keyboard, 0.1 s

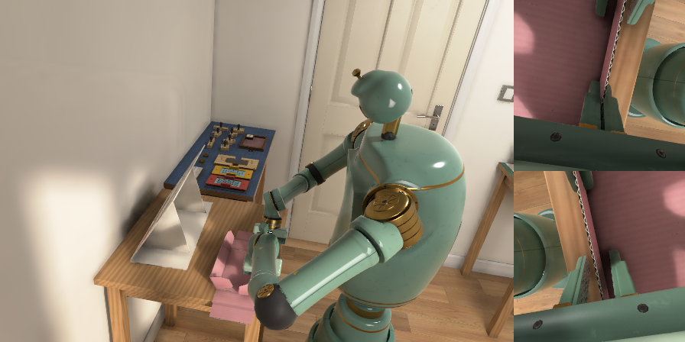R 110 891 1048, -6 93 -37, -99 0 16, 25. L 93 890 951, 6 93 37, 99 0 -15, 1. Base. Camera 910, 4 46 89, 100 -9 0

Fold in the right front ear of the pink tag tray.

R> r7 z5 L> x1
